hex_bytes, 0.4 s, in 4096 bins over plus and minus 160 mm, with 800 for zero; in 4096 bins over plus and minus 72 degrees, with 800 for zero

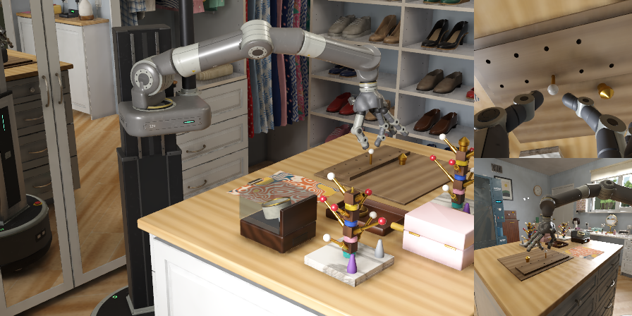R 450 720 2128, 8 99 -15, 88 0 47, 28, tips 0 -27 176, 30 124 157, 0 24 178, -30 125 157. Base. Camera 823, -1 34 94, 100 2 0

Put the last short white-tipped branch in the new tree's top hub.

80780282F800800800D14800800800800800800800800800800800800800800800
